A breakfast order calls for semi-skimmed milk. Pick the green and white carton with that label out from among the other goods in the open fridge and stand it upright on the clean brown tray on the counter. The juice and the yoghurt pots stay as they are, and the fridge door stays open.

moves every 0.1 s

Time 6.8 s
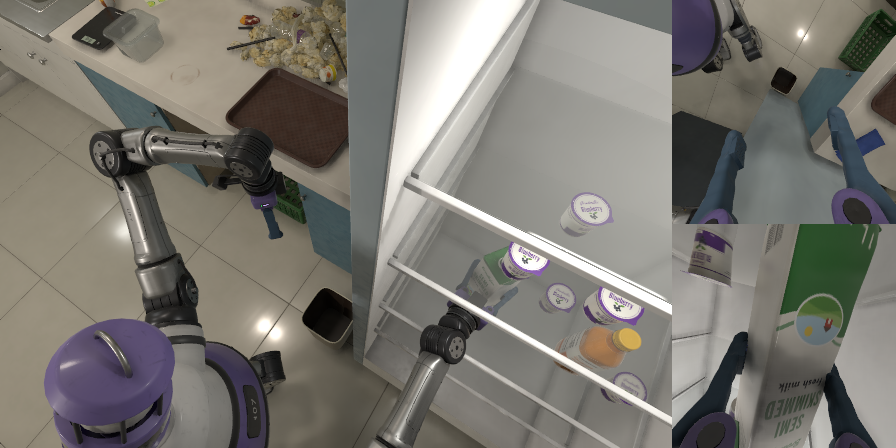C563 R583719325567521571427500569080e499706221 L457694355500600500480500598100e384662376

R499490499
R499495499500500499500
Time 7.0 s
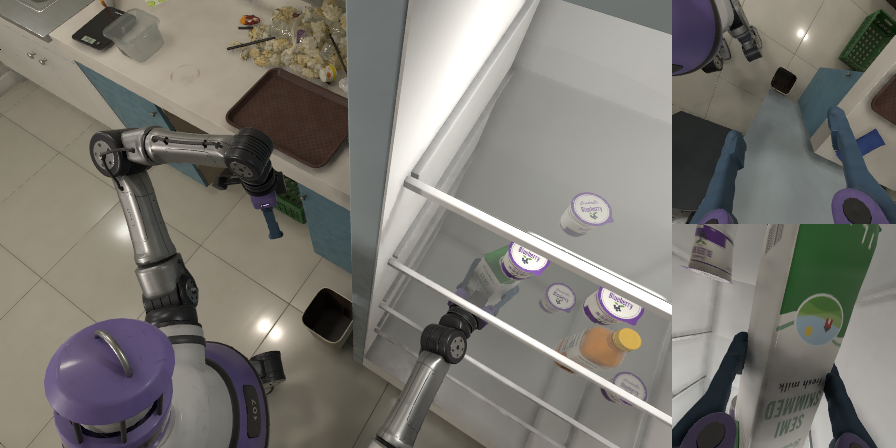C563 R583718325567521571427500569080e499705221 L458694355500600500480500598100e384661376

hold
hold
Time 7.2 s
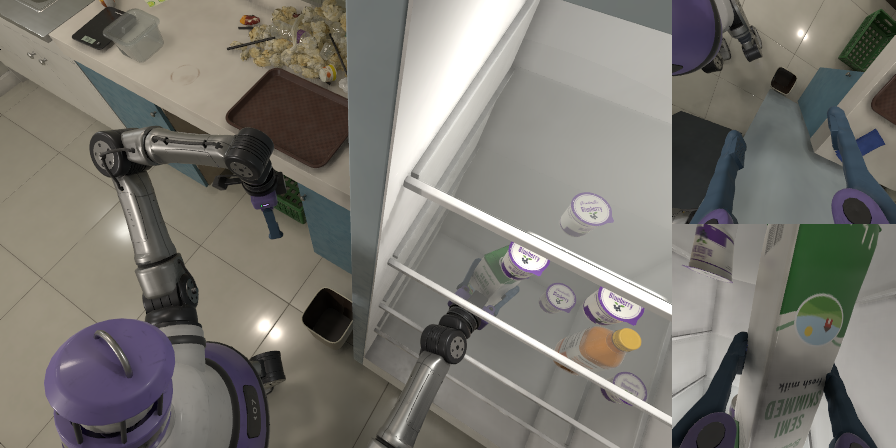C563 R583718325567520571427500569080e499705220 L458694355500600500480500598100e384661376

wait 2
R498497499
R498496499
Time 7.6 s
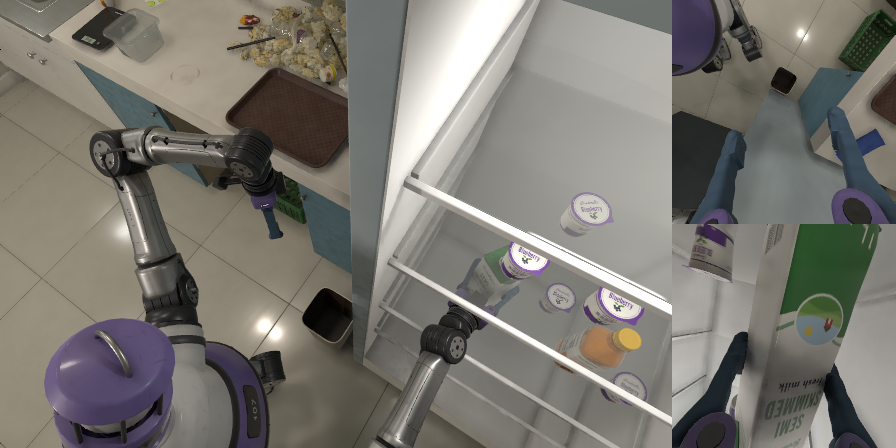C563 R583718325567520571427500569080e499705220 L458694355500600500480500598100e384661376

hold
hold
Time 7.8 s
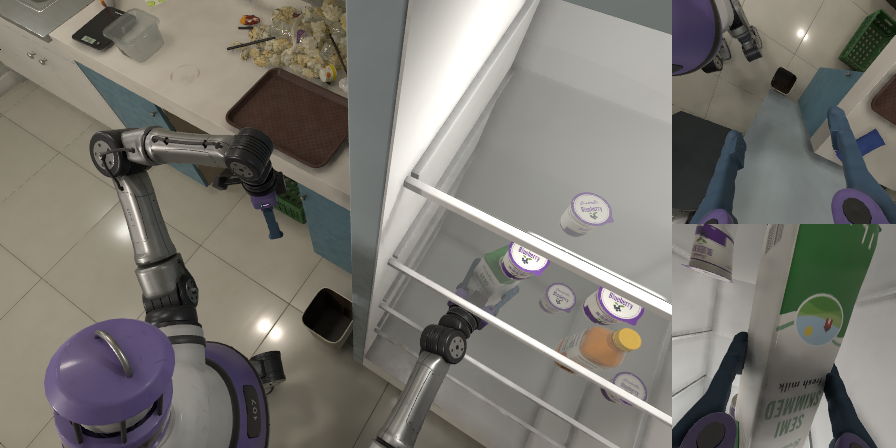C563 R583717325567520571427500569080e499705220 L458694355500600500480500598100e384661376

hold
R495497497500498500500
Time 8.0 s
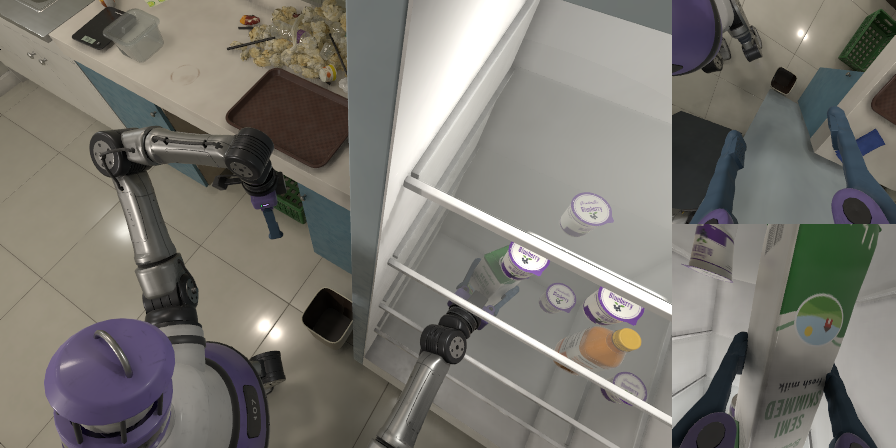C563 R583717325567520571427500569080e499705220 L458694355500600500480500598100e384661376

R489496494500496500500
R479495487500493500500 L500498496500501499500
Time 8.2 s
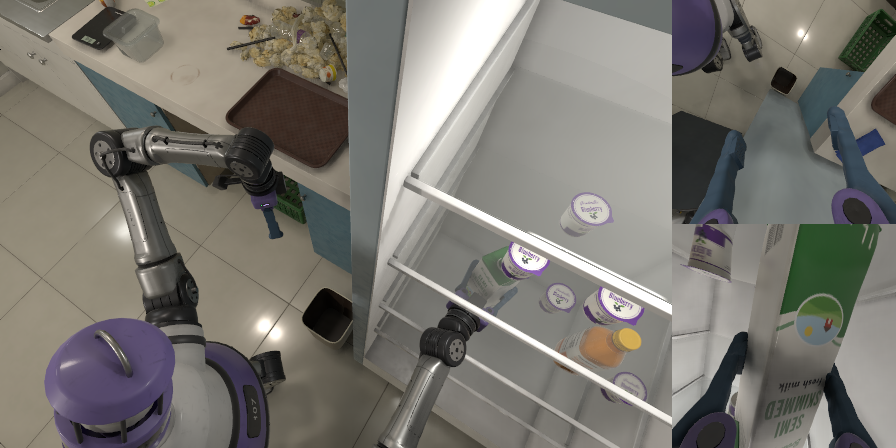C563 R581717324565520573425500567080e501704216 L458694355500600500480500598100e384662376

R469494481500490500500 L500497492500502497500
R462494474500489500500 L501495485500505494500
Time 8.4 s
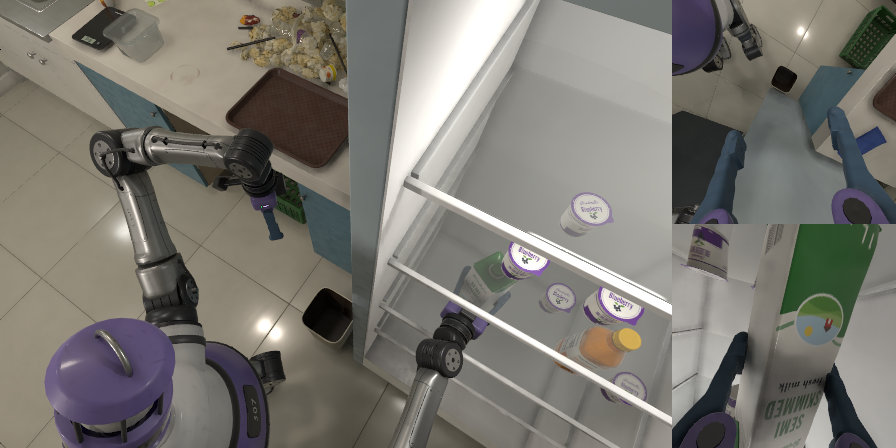C563 R577717321561521576422500563080e504703206 L458693354501600500481500598100e383661376

R456494471500489500500 L503493479500507491500
R453495471500489500500 L504492474500509488500
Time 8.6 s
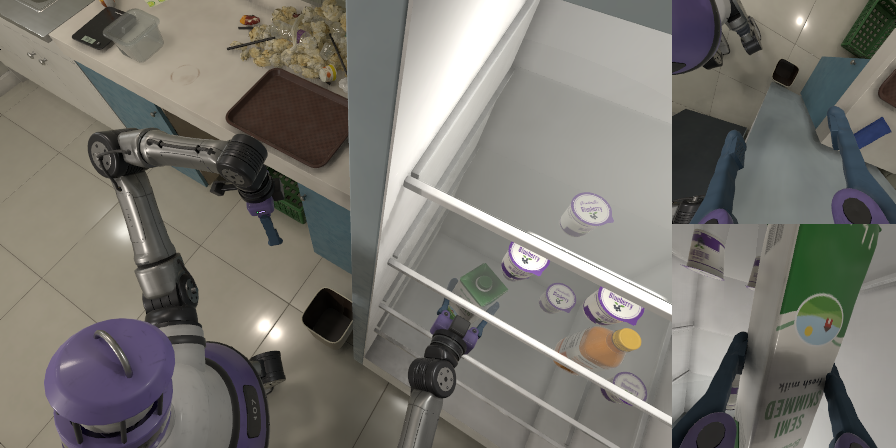C563 R566716312554521582416500555080e506703193 L459692349508600500487501599100e383661375

R452495472500489500500 L504491471500510486500
R451495474500490500500 L504490470500511486500
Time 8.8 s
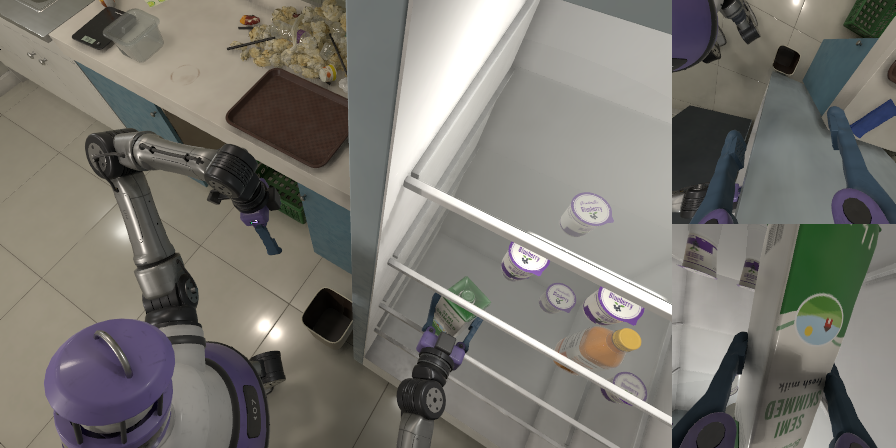C563 R559716307549521585413500550080e505703182 L460690344516599500493501600100e381661375

R450495476500491500500 L504489470499511486500
R450495479500491500500 L504490471498510486500
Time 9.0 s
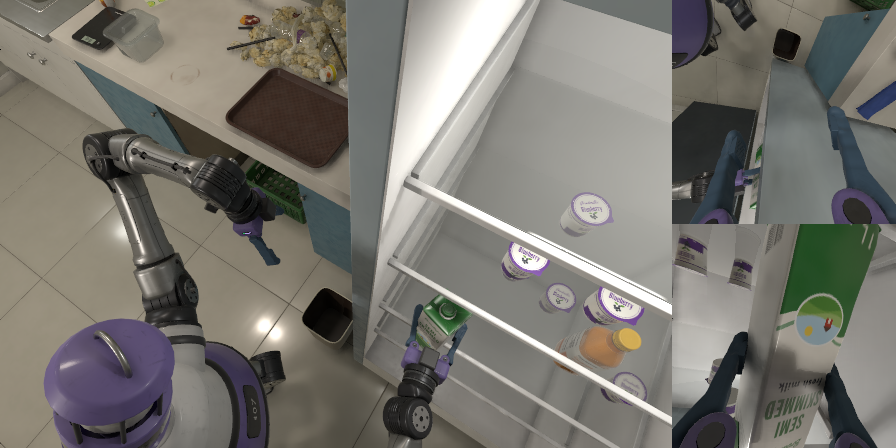C563 R546715300541521589409501542080e504703173 L462688336529596498503501600100e380661375

R448494481500491500500 L503490473497510485500
R446493486500491500500 L503489474497511485500
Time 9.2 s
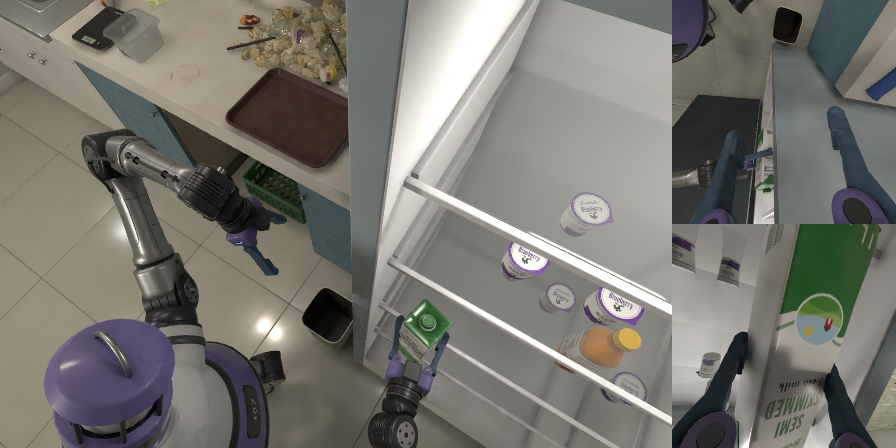C563 R538715296537521591407500538080e503702165 L463686332536593496509501600100e379662375

R446492490500491500500 L502489474497511486500
R446491496500491500500e494496487 L501490476497511486500
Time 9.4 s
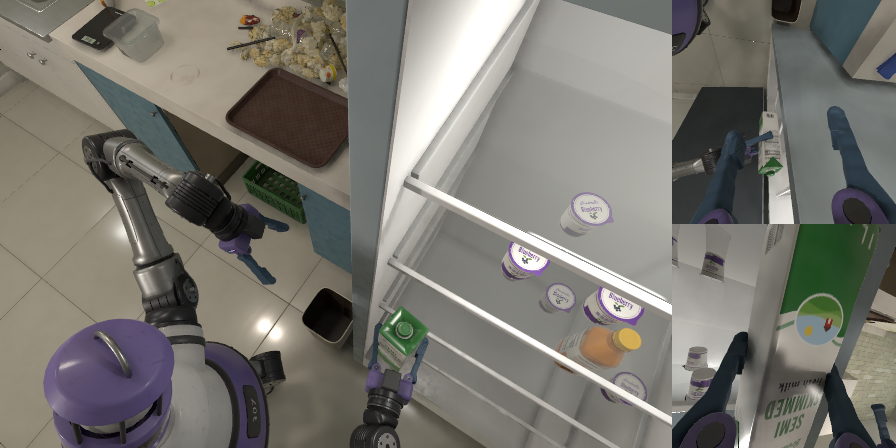C563 R524713292530521593405500530080e501702160 L464683324548587490519501598100e378663376

R446491501501492500500e497497495 L501490477496511486500
R446490508500492500500e500495503 L500490480495511487500
